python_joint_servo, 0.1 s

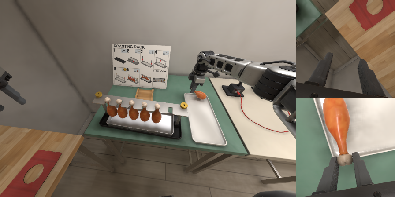R joints 81 34 -91 48 -92 80 115, 586 -323 81, 1 0 -100, -98 19 -1, 25. L joints 70 83 -53 104 -88 108 -132, 367 437 252, 0 0 -100, -46 89 0, 45. Torso joints 485. Base. Head -4 46. Camera 120 -6 500, 69 -5 -72, -7 -100 0
right.servo_j([1.413, 0.593, -1.591, 0.835, -1.600, 1.397, 2.012])
right.gripper.move(0.025)
left.servo_j([1.227, 1.446, -0.921, 1.815, -1.533, 1.882, -2.296])
left.gripper.move(0.045)
torso.move(0.485)
base.move(0.000, 0.000, 0.000)
head.move(-0.070, 0.801)

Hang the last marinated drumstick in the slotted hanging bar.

right.servo_j([1.491, 0.641, -1.577, 0.880, -1.589, 1.483, 2.006])
right.gripper.move(0.023)
left.servo_j([1.227, 1.446, -0.921, 1.816, -1.533, 1.881, -2.296])
head.move(-0.068, 0.798)
